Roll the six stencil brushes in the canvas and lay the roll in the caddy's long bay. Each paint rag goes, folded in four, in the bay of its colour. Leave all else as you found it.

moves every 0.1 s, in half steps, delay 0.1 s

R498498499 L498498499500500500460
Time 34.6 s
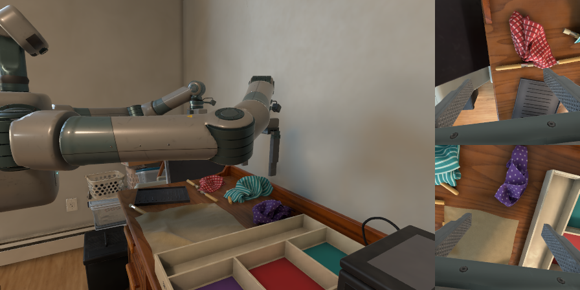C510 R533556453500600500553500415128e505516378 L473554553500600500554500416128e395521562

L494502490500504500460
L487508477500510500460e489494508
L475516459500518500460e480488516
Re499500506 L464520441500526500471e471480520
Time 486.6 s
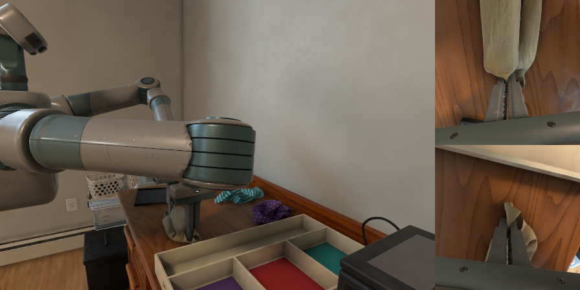C510 R482603425498600503416500446004e501518342 L460603465500600499415499447004e422491528

hold
hold
hold
hold
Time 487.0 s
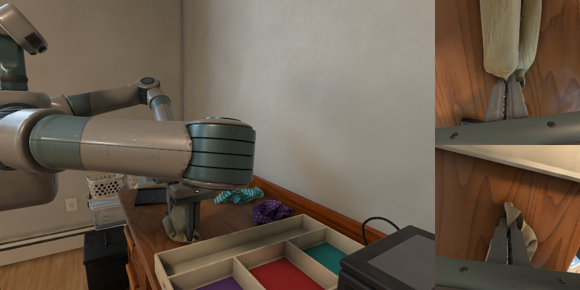C510 R482603425498600503416500446004e500518342 L460603465500600499415499447004e422491528

hold
hold
hold
hold
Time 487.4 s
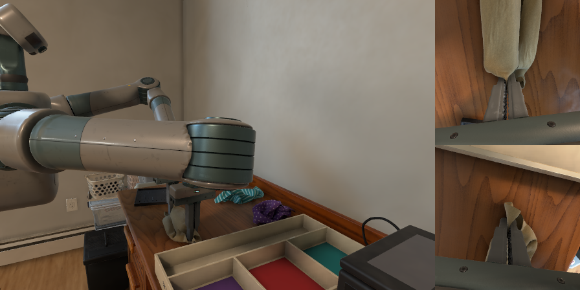C510 R482603425498600503416500446004e500518342 L460603465500600499415499447004e422491528

R499498502 L498496499
R499492502 L498492499499500497500
R499484502 L498486499
R497478501 L500480500
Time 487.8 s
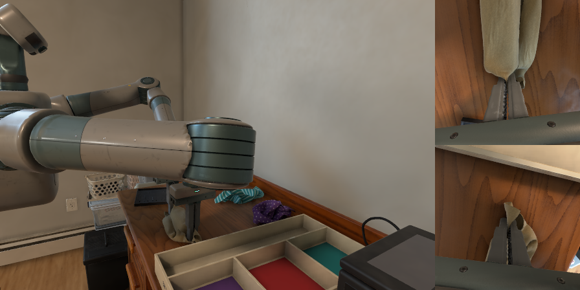C510 R482603425498600502416499446004e501518342 L460603465500600499415500447004e422490528

R497476501 L498476499
R497476501 L498476499
R497480501 L497480501
R497484501 L497486501
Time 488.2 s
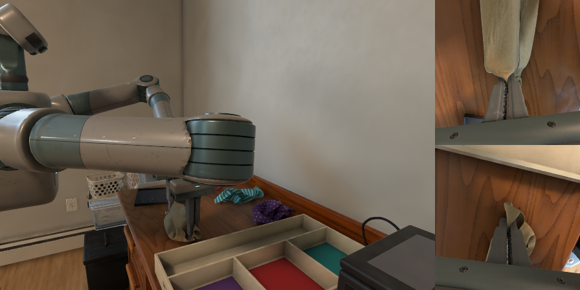C510 R482599425498600502416500446004e500516342 L460599465501600498415500447004e420488529

R496490500 L497490501
hold
hold
hold
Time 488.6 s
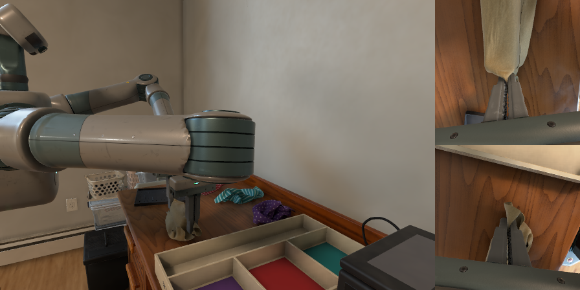C510 R482597425498600502416500446004e500515342 L460597465501600498415500447004e420487529

R501488503 L500490500
R503476504 L502478501
R506462506 L503464504
R506456506 L503456506e487474502
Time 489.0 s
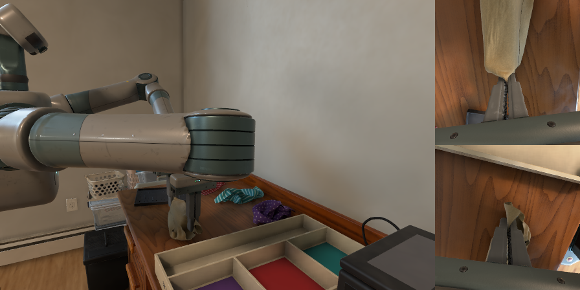C510 R483594426498600502416500446004e500513342 L460594465501600498415500447004e419485530

R507450508 L507452508e486472504
R507450508 L509452509
R506458506 L507458508
R503468504 L503468506
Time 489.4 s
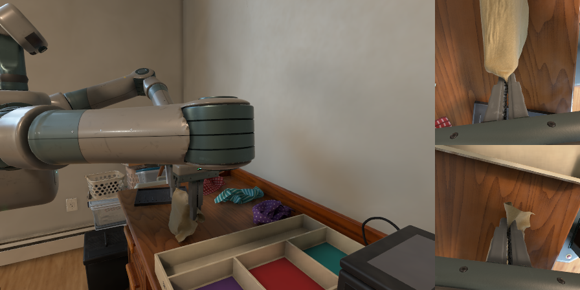C510 R484586427498600503416500446004e500509342 L462586467501600498415500447004e417480530

R502480501 L501482503
hold
hold
hold
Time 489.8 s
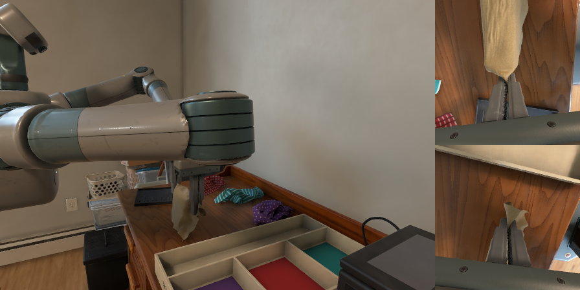C510 R485583427498600502416499446004e500508342 L462584467501600498415500447004e416480531

L497498501
hold
hold
hold
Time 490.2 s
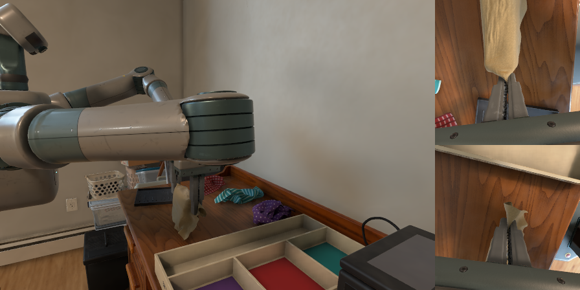C510 R485583427498600502416500446004e500508342 L462584467501600498415500447004e416480531

hold
hold
hold
hold
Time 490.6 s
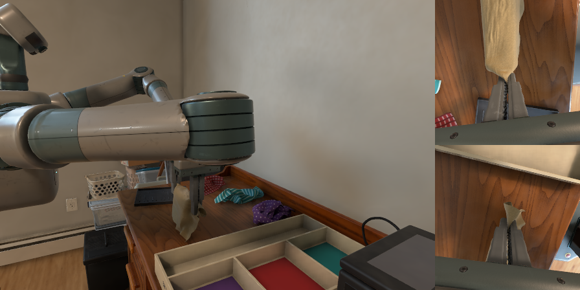C510 R485583427498600502416500446004e500508342 L462584467501600498415500447004e416480531

hold
hold
hold
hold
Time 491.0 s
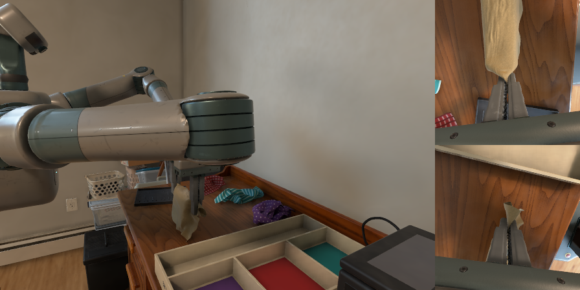C510 R485583427498600502416500446004e500508342 L462584467501600498415500447004e416480531

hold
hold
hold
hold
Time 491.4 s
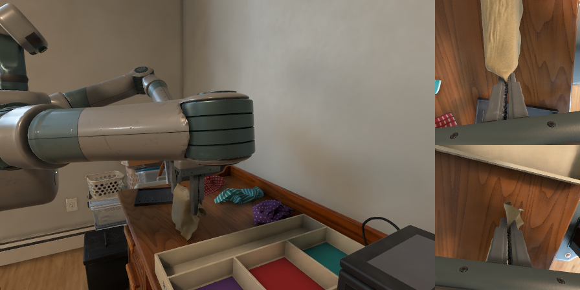C510 R485583427498600502416500446004e500508342 L462584467501600498415500447004e416480531

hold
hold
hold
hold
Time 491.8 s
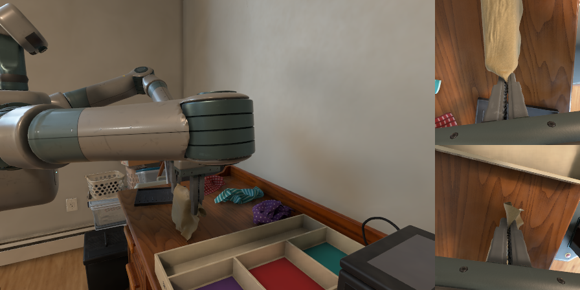C510 R485583427498600502416500446004e500508342 L462584467501600498415500447004e416480531

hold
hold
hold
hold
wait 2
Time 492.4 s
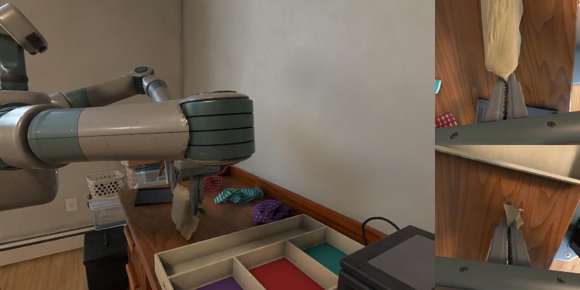C510 R485583427498600502416500446004e500508342 L462584467501600498415500447004e416480531

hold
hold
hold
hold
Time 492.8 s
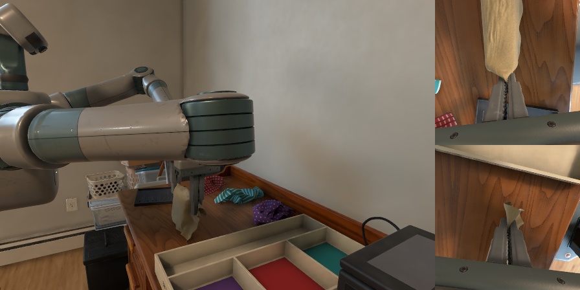C510 R485583427498600502416500446004e500508342 L462584467501600498415500447004e416480531

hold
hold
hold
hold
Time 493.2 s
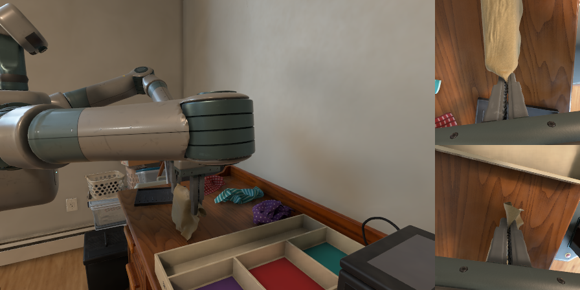C510 R485583427498600502416500446004e500508342 L462584467501600498415500447004e416480531

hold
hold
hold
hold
